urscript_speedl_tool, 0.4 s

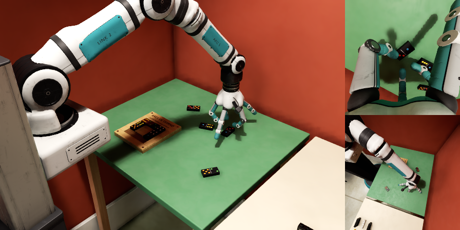R 188 737 1097, 0 100 0, -69 0 73, 39, tips 0 -27 132, 113 -37 129, 16 22 133, -16 22 133, -112 -37 129. Base. Camera 1535, -2 53 85, 100 3 0

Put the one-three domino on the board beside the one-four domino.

speedl(in_tool([-0.005, -0.002, 0.024, 0.01, -0.01, -0.24]), a=5)
rq_move(193)
set_thumb([0.000, 0.000, 0.000])
set_index([0.000, 0.000, 0.000])
set_middle([0.000, 0.000, 0.000])
set_ring([0.000, 0.000, 0.000])
set_little([0.000, 0.000, 0.000])
set_base([0.000, 0.000, 0.000])
